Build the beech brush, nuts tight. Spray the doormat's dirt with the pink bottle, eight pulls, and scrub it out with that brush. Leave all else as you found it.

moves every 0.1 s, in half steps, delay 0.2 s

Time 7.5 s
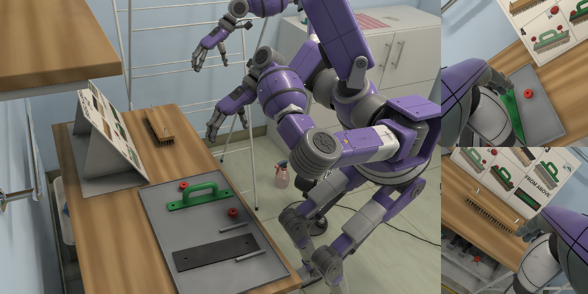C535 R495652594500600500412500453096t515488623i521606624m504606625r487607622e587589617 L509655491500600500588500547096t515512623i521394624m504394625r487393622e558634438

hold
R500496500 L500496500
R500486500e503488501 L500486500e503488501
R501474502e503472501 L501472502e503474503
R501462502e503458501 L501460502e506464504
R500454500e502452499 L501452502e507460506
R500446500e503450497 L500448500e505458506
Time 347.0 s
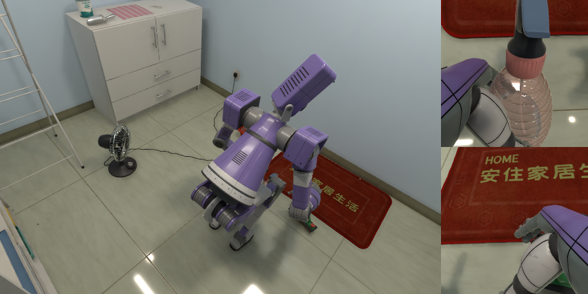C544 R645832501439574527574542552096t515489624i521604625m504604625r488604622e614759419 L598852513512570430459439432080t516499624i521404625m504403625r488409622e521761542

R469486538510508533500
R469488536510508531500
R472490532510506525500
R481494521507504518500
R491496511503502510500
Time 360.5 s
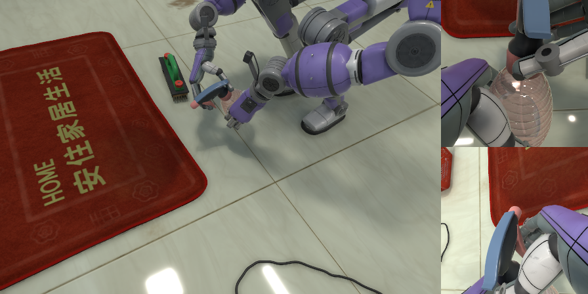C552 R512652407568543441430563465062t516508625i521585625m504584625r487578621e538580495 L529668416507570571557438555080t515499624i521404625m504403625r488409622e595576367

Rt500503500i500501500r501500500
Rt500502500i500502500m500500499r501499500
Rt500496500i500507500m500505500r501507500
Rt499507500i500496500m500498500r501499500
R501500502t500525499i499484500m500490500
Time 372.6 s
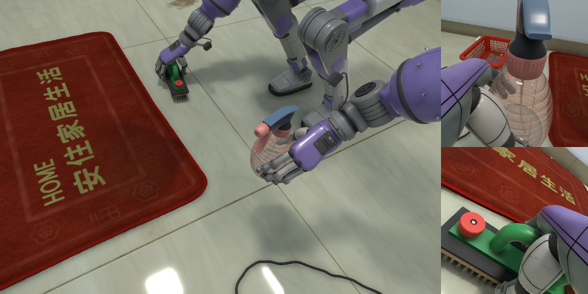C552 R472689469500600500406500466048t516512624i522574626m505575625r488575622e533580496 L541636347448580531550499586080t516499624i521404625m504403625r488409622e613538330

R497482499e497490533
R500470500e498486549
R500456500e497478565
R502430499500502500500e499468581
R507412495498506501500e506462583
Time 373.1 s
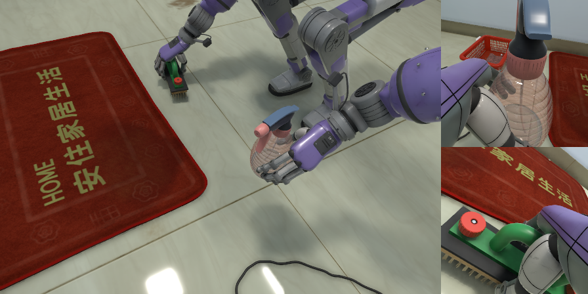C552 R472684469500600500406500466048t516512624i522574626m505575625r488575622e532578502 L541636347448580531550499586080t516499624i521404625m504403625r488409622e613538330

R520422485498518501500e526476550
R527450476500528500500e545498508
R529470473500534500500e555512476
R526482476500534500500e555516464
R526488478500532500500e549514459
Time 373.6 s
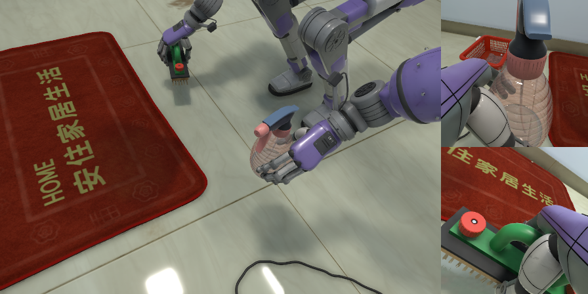C552 R476668465500600500402500480048t516512624i522574626m505575625r488575622e537572516 L541636347448580531550499586080t516499624i521404625m504403625r488409622e613538330

R522490479501526502500e542512462
R516492486501518502500e529508473
R508496493500510500500
R503498497500506500500 Lt500456493r500504501
hold
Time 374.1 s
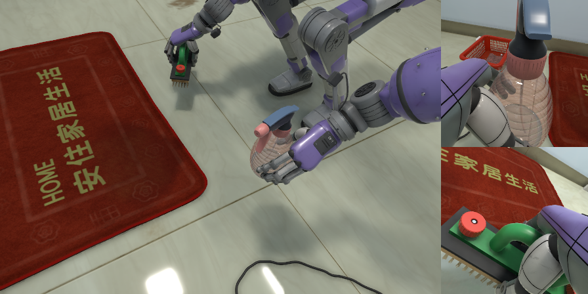C552 R482665461499600500400499504048t516512624i522574626m505575625r488575622e549575507 L541636347448580531550499586080t516499624i521404625m504403625r488409622e613538330

hold
Lr501505500
hold
hold
R499498498
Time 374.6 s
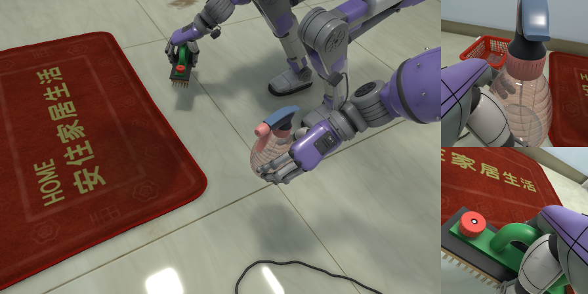C552 R482665461499600500400499505048t516512624i522574626m505575625r488575622e550576506 L541636347448580531550499586080t514499624i521404625m504403625r487409622e613538330

hold
hold
hold
B502500504
B508498514
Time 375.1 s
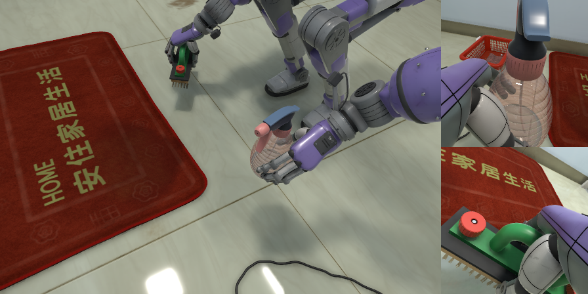C552 R482665460499600500400499505048t516512624i522574626m505575625r488575622e550576506 L541636347448580531550499586080t514499624i521404625m504403625r488409622e613538330

B516495527
Lt503456493 B524493540
B531492553
Rt501543487m500485495r500494499 B537491564
B541490569
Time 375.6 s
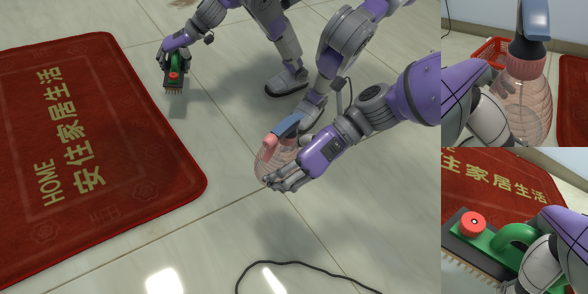C552 R475665448499600500400499496048t516512624i522574626m505575625r488575622e541576501 L544636340446580526542500591080t515499624i521404625m504403625r488409622e616538330

B544489574
B545489577
B545489578
B544490576
B541490570
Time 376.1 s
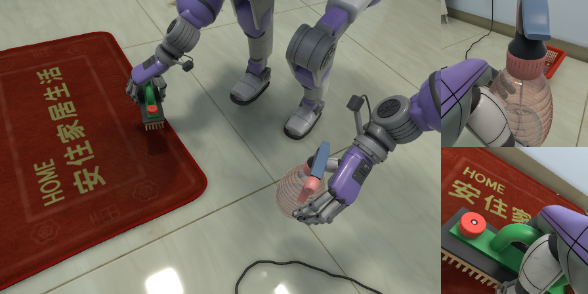C552 R460665409500600500404499470048t515512624i522574626m504575625r488575622e511576478 L555636322441580511517499598080t515499624i521404625m504403625r488409622e627538331

B536491562
B529492550
B522494539
B515496527
B507498513
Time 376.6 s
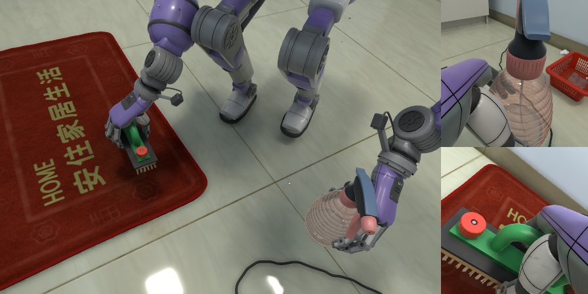C552 R456665373500600500414500450048t515512624i522574626m504575625r488575622e489576450 L568636310440580497495499600080t515499624i521404625m504403625r488409622e636538335

hold
hold
hold
hold
R497536499502502499500
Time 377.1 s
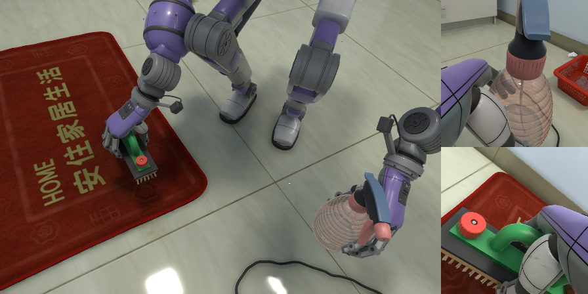C552 R457665368500600500415499447048t515512624i522574626m504575625r488575622e486576444 L570636309440580495491499600080t515499624i521404625m504403625r488409622e638538337

R497572497504504499500e494520447
R499588496e483520434
R497582499e479518433
R500560500t503544487i498473491e485512446
R500538500
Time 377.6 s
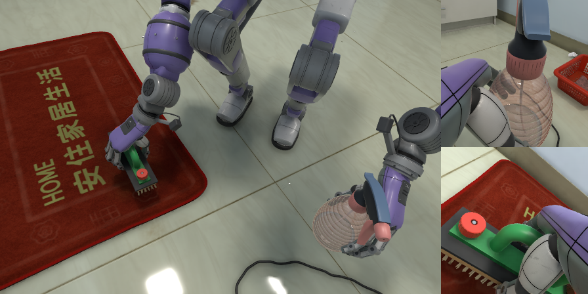C552 R456680367500600501414501448048t515512624i522574626m504575625r488575622e484579435 L570636309440580495491499600080t515499624i521404625m504403625r488409622e638538337

R500522500
R500518500
R500514500
R501516502
R501516504t504546487i499476493m500488497r500494499
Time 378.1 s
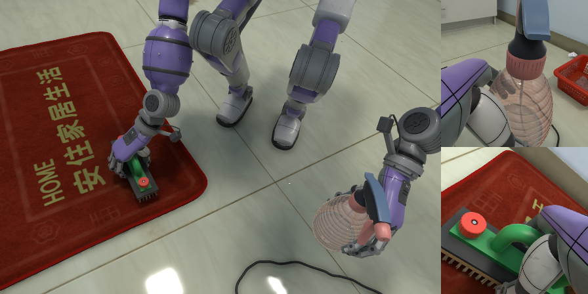C552 R456688367500600501414500448048t515510624i521572625m504573624r488573621e483581425 L570636309440580495491500600080t515499624i521404625m504403625r488409622e638538337

hold
hold
R501512504
Re485502488
Re470500487
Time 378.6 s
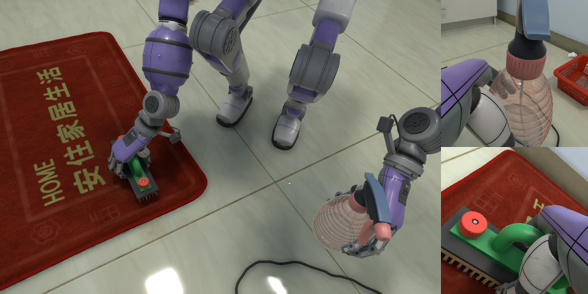C552 R456689366500600501414500448048t515510624i521572625m504573624r487573621e483581424 L570636309440580495491500600080t515499624i521404625m504403625r488409622e638538337

Re462500483
Re464498481
Re465498478
Re467496478
Re470498474
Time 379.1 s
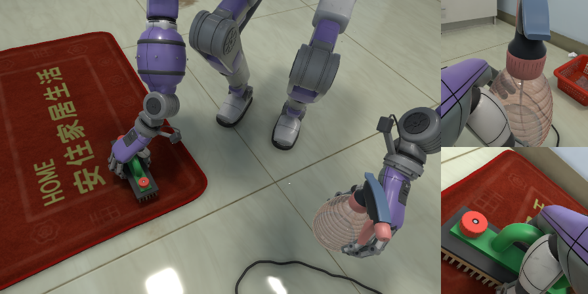C552 R456689366500600501414500448048t515510624i521572625m504573624r487573621e476580423 L570636309440580495491500600080t515499624i521404625m504403625r488409622e638538337

Re470496470
Re472494469
Re478496467
Re481496469
R494512500e486496465
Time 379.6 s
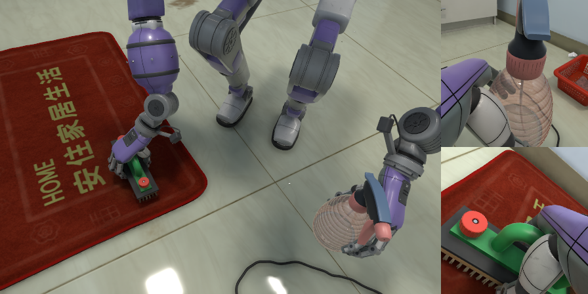C552 R456689366500600501415500448048t515510624i521572625m504573624r487573621e466578418 L570636309440580495491500600080t515499624i521404625m504403625r488409622e638538337

R461510480e485496457
R422510457
R395508441
R411508451
R479504488t503546487i499477493r500495499
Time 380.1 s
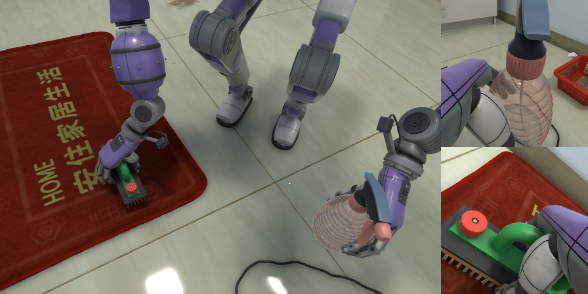C552 R443689359501600501415501448047t516509624i521571625m504571624r488571621e460575407 L570636309440580495491499600080t515499624i521404625m504403625r488409622e638538337

R552502533
R598506561
R605506563t502543488i499474492m501487496e517510549
R607506564e523510543
R608504568e527510541
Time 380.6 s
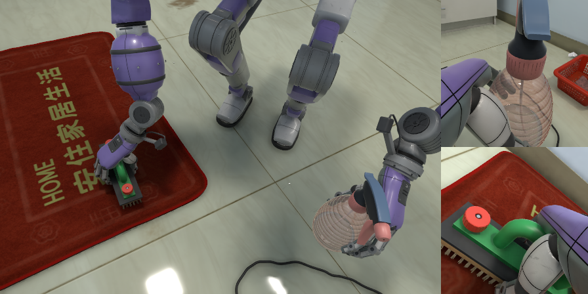C552 R450690363499600501414500448046t517511624i521573625m504572625r487572621e461576410 L570636309440580495491499600080t515499624i521404625m504403625r488409622e638538336

R609504570
R592506557
R529506517e511504500
R455506473e479494476
R409504447e465490461
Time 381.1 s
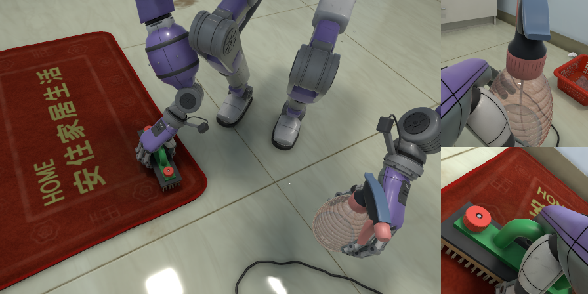C552 R473690377499600500414500448046t516512624i520573625m504572625r487572621e468578420 L570636309440580495491499600080t515499624i521404625m504403625r488409622e638538337

R397504441t501545487i501476492m500489496
R397504441
R397502443
R395502441
R412502448
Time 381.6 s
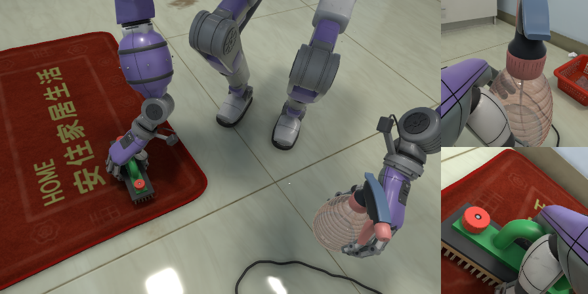C552 R451690364500600501415501448046t516510624i521571625m504571624r487571621e462576411 L570636309440580495491499600080t515499624i521404625m504403625r488409622e638538337

R476500487
R554502532e498502530
R594502558e501508552
R605502563t501544488r501494499e512508553
R605502565e521512548
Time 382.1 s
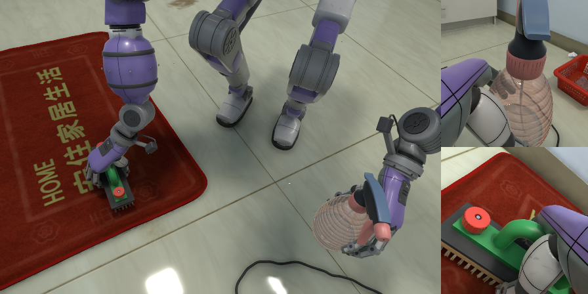C552 R447690362500600501414500448046t516511624i521572625m504572625r487572621e461576408 L570636309440580495491499600080t515499624i521404625m504403625r488409622e638538336

R603504566
R601504564501500497500
R590504558
R527504518
R454504472
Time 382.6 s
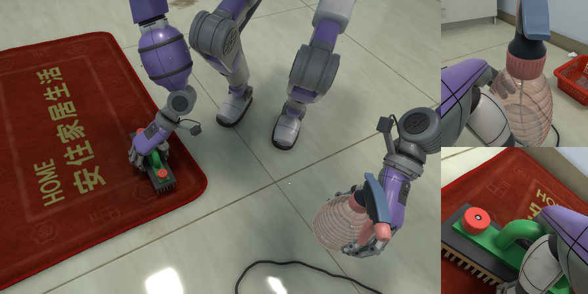C552 R470690376500600501414500448046t515511624i521572625m504572625r488573621e466578417 L570636309440580495491499600080t515499624i521404625m504403625r488409622e638538337

R409504445e465490459
R396504439
R398502438
R398502438
R396502439
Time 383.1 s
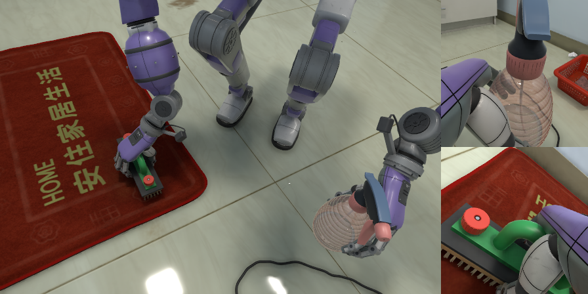C552 R457690367501600501414501448046t515510624i521571625m504571624r488572621e463577414 L570636309440580495491499600080t515499624i521404625m504403625r488409622e638538337

R410500449
R477502489
R550502533
R593504559e503508552
R603504564e513508549
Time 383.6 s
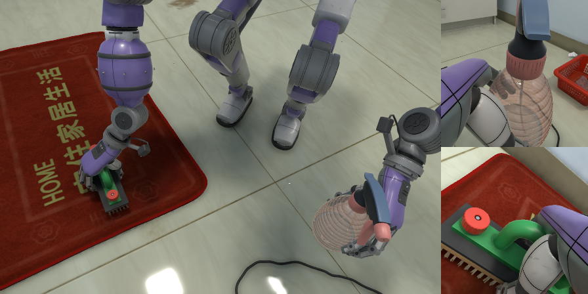C552 R442690359500600501414501448046t515511624i521572625m504572625r488573622e461575406 L570636309440580495491499600080t515499624i521404625m504403625r488409622e638538336

R605502563t503544488r500493498e520510544
R605502563e527512541
R605504563
R591504555
R527502518
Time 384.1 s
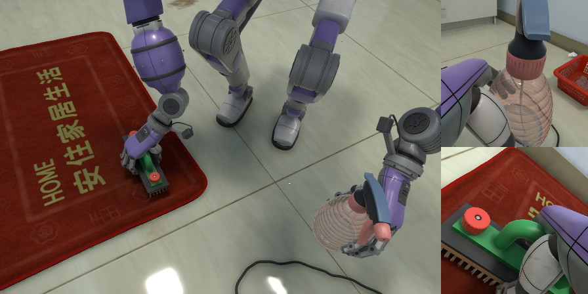C552 R465690372500600501414500448046t515511624i521572625m504572625r487572621e464577415 L570636309440580495491499600080t515499624i521404625m504403625r488409622e638538337

R453502474
R407502446
R396502439e467492454
R401502441e474492450
R395502441e481492445 Li500531500m499515499
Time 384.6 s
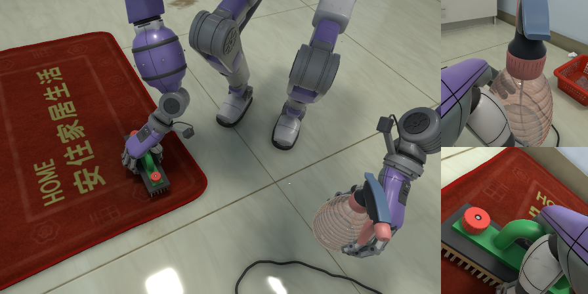C552 R461690370501600501414501448046t515511624i521571625m504571624r487572621e464577416 L570636309440580495491499600080t515499624i521404625m504403625r488409622e638538337

R397502441e493494439
R409500445
R476500485
R548500530
R593500559
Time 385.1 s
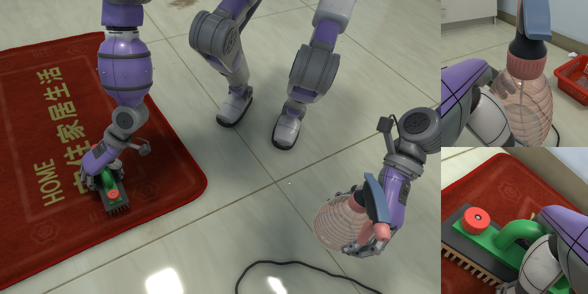C552 R438690356501600501414501448046t515511624i521571625m504572624r487572621e461575403 L570636309440580495491499600080t515499624i521404625m504403625r488409622e638538337

R603500564
R602500562t504544488m501487495e520512544
R601502560e527510535
R601502560e533510533
R594500558e535510532
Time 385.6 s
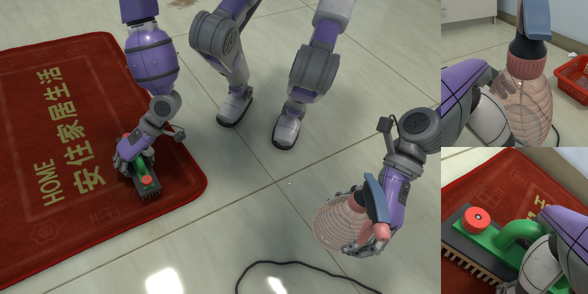C552 R461690370500600501414501448046t516511624i521572625m504572625r487572621e463577414 L570636309440580495491499600080t515499624i521404625m504403625r488409622e638538337

R559500537
R524500515
hold
hold
R460502478
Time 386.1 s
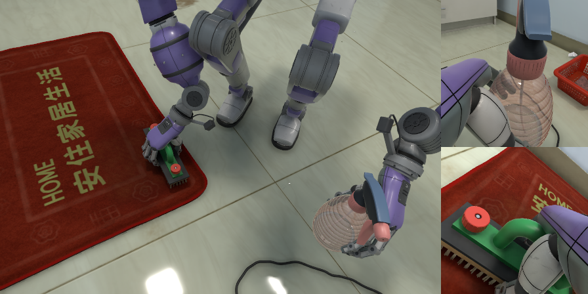C552 R476690379500600501414501448046t516511624i521572625m504572624r487572621e469579420 L570636309440580495491499600080t515499624i521404625m504403625r488409622e638538337

R422502453
R393500436
R397500436
R394500438e472492450
R397500441e478492444
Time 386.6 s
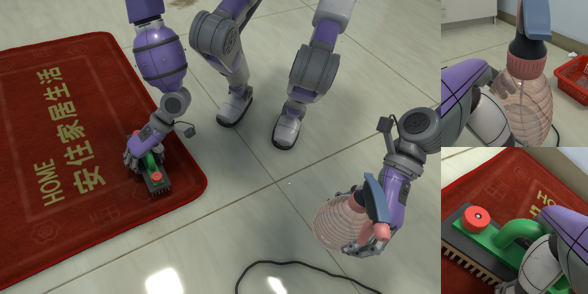C552 R459690368501600501414501448046t517511624i521571625m504571624r487571621e463577414 L570636309440580495491499600080t515499624i521404625m504403625r488409622e638538337

R395500441t501545488
R410500449
R472500486
R548500530
R592502557
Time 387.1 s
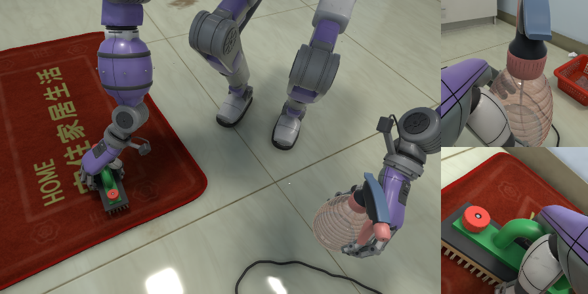C552 R438690356501600501414501448046t516511624i521572625m504571624r487572621e460575403 L570636309440580495491499600080t515499624i521404625m504403625r488409622e638538337

R604502561e515510550
R602502562e521510541
R605502563e526510539
R602502562e536512536
R589502554e536512530
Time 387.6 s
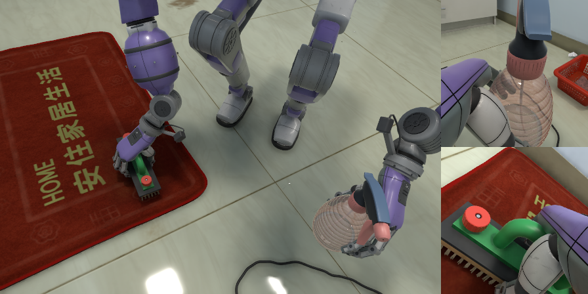C552 R461690370500600501414500448046t516511624i521572625m504572624r487572621e463577414 L570636309440580495491499600080t515499624i521404625m504403625r488409622e638538337

R525504512e512504504
R451504468e482498479
R407502441e468494462
R399502440e470492457
R394502438e477492451
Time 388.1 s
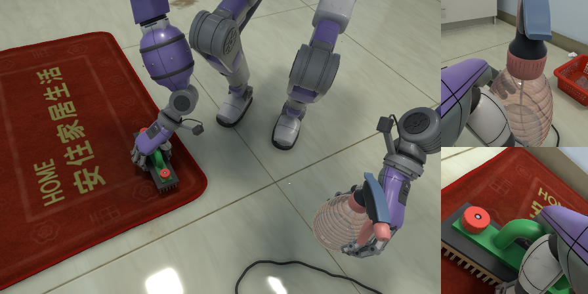C552 R465690372501600501414501448046t516510624i521571625m504571624r487571621e464577416 L570636309440580495491499600080t515499624i521404625m504403625r488409622e638538337

R395502441e484494448
R392502440e493494439
R408500449e502498440
R475500488e500502483
R548502530e500506532
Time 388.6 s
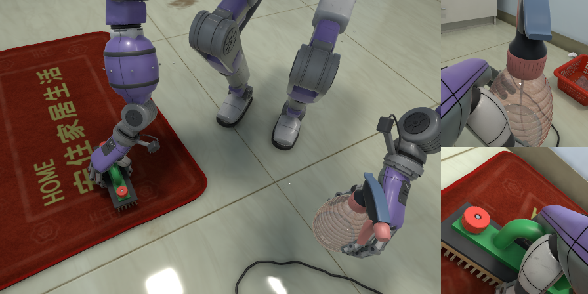C552 R442690358501600501414501448046t516510624i521571625m504571624r487571621e460575406 L570636309440580495491499600080t515499624i521404625m504403625r488409622e638538337

R592504557t501544488r501494499e506510553
R602502562
R605502563
R602502562 Lt503456493i499531500m501516499
R604502561
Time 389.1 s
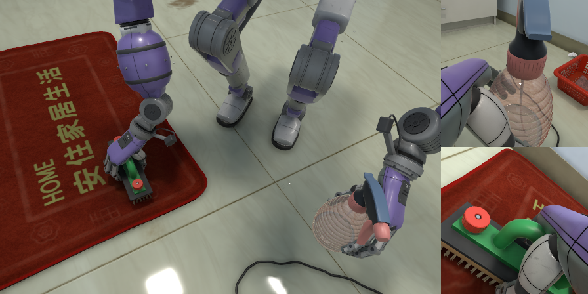C552 R458690368500600501414500448046t516511624i521572625m504572624r488572621e463577414 L570636309440580495491499600080t515499624i521404625m504403625r488409622e638538337

R589502554e533510527
R527502516e507504502
R449502469
R406500444
R396500439
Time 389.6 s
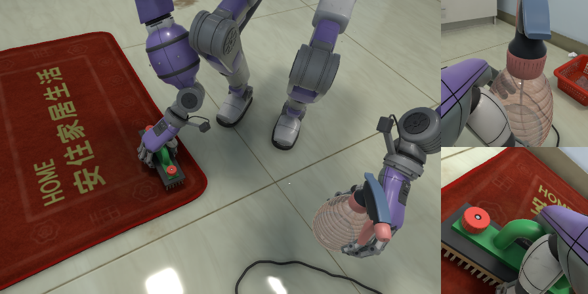C552 R469690375501600501414501448046t515511624i521571625m504571624r488572621e466578418 L570636309440580495491499600080t516499624i521404625m504403625r488410622e638538337

R396500439
R394500439
R394500439
R409500447
R474500486e500500475
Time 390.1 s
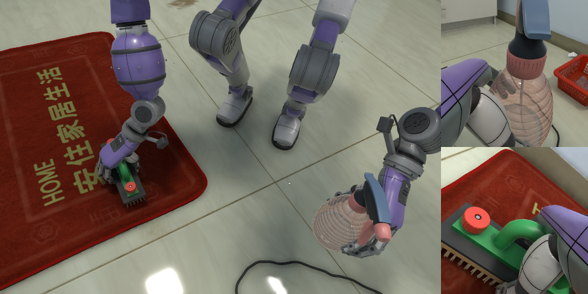C552 R446690361501600501414501448046t515511624i521571625m504571624r488572621e461576410 L570636309440580495491499600080t516499624i521404625m504403625r488410622e638538337

R553502530e498504526
R594504556e505508551
R600504563e516512552
R601504564e523510549
R605502563e530512543
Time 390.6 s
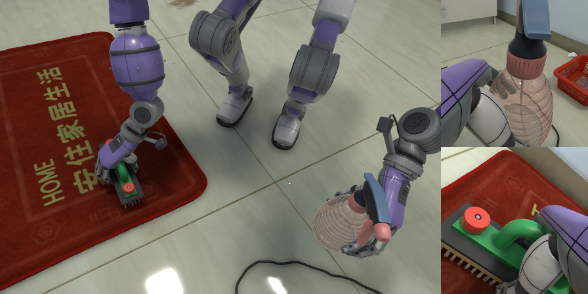C552 R450690364500600501414501448046t515511624i522572625m504572624r488572621e460576409 L570636309440580495491499600080t516499624i521404625m504403625r488410622e638538336

R604504561e536512536
R592504557e538514529
R525504517e511504507 Lt501456493
R452504470e482496479
R406504444e468492462
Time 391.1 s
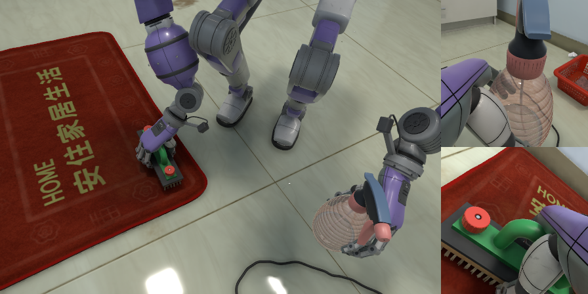C552 R473690378500600501414501448046t515511624i521571625m504571624r488572621e468578419 L570636309440580495491499600080t516499624i521404625m504403625r488410622e638538337

R396504439t503545488i499477493e470492457
R394502438e475492454
R394500439e482494447
R394500438e492492439
R411500444
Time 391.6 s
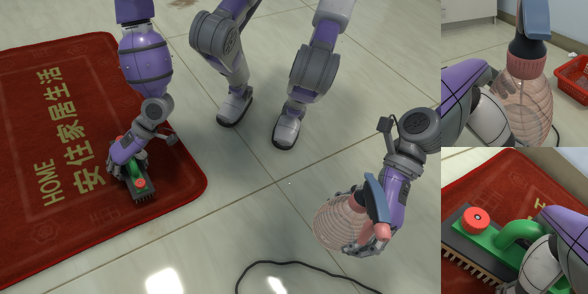C552 R451690364501600501414501448046t515510624i522571625m504571624r488572621e462576412 L570636309440580495491499600080t516499624i521404625m504403625r488410622e638538337

R476500485
R551500531
R592502557
R602502562
R600502563e519510542
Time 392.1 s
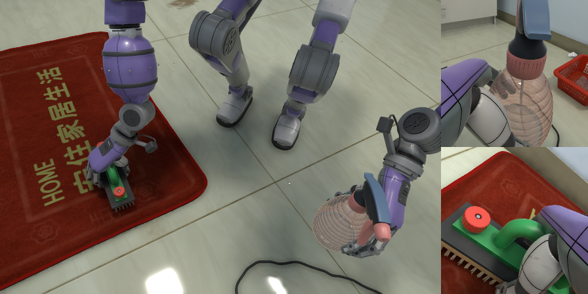C552 R445690361500600501414501448046t516511624i522572625m504572624r488572621e460575406 L570636309440580495491499600080t516499624i521404625m504403625r488410622e638538336

R600504561
R604504561
R598502557
R568502538
R529502515
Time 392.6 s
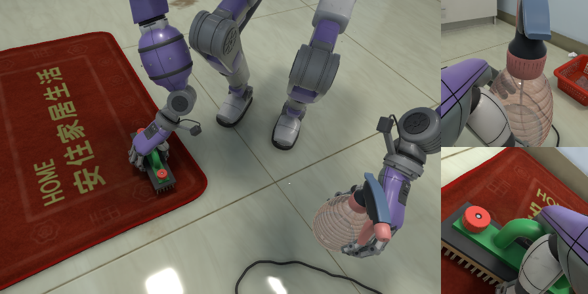C552 R470690376500600501414500448046t516511624i522572625m504572624r488572621e466578417 L570636309440580495491499600080t516499624i521404625m504403625r488410622e638538337

hold
Rt503543488i499475492r501493498
R499504503
R465504495
R428504489
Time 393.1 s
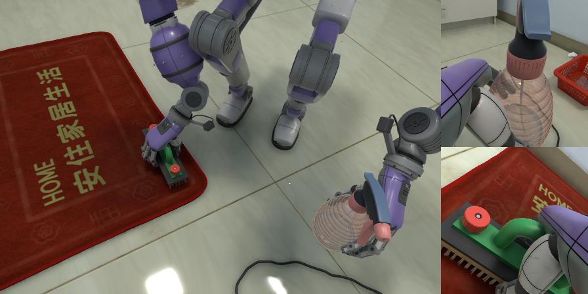C552 R476690379500600501414501448046t516511624i522572625m504572624r488572621e469579420 L570636309440580495491499600080t516499624i521404625m504403625r488410622e638538337

R399504484e456486484
R401502484e457488481
R397502483e464488481
R396502481e469490479
R393502480e474490475
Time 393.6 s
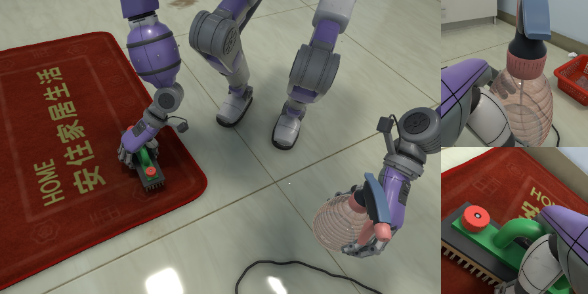C552 R455690375501600501415501448046t517510624i522571625m504571624r489571621e460575418 L570636309440580495491499600080t516499624i521404625m504403625r488410622e638538337

R394502482e479494471
R397502483e488498466
R409502487e496502465
R475502513e497502499
R549504542e500502536
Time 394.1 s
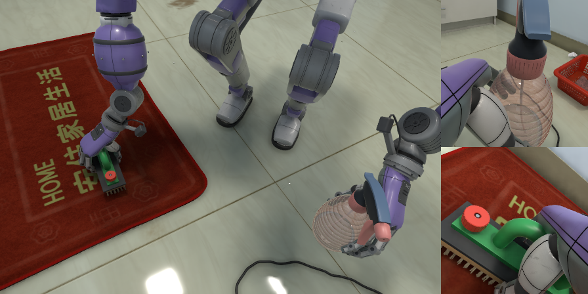C552 R432690370501600501415501448046t517510624i522571625m504571624r489571621e455573412 L570636309440580495491499600080t516499624i521404625m504403625r488410622e638538337

R594504563e506506555
R605504565e516506552
R607502564e523508547
R604500561e527510541
R603502559e534510537
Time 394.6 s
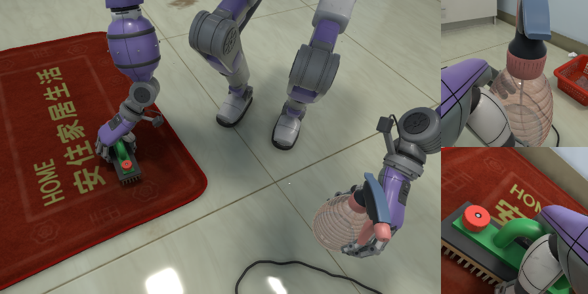C552 R446690382500600501414500448046t517511624i522572625m504571624r489572621e455573420 L570636309440580495491499600080t516499624i521404625m504403625r488410622e638538337

R588502552e534510531
R526502514e509504507
R450504471e483498483 Lt500456493r502505499
R407502446e467492465
R394500439e467492459
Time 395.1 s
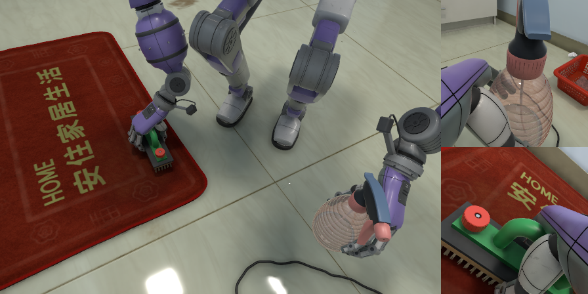C552 R462690391500600501414501448046t517510624i522571625m504571624r489571621e462575428 L570636309440580495491499600080t516499624i521404625m504403625r488410622e638538337

R396502439e475496454 Lr501502500
R396502439t501545488r500495499e482496447
R399502440
R408502447 Lr501505500
R471502485
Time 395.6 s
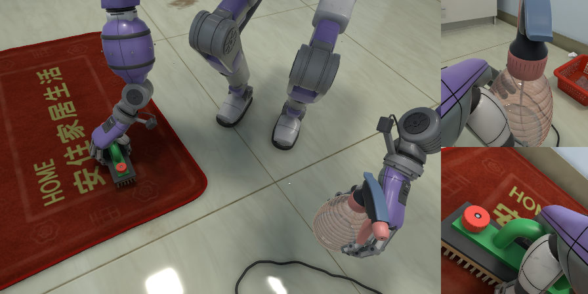C552 R435690375501600501415501448046t517510624i522571625m504571624r488571621e454573415 L570636309440580495491499600080t514499624i521404625m505403625r488409621e638538337

R550504529
R594504556
R606502562 Lt503456494r501504500
R605502563e521508543
R602504562e528508537
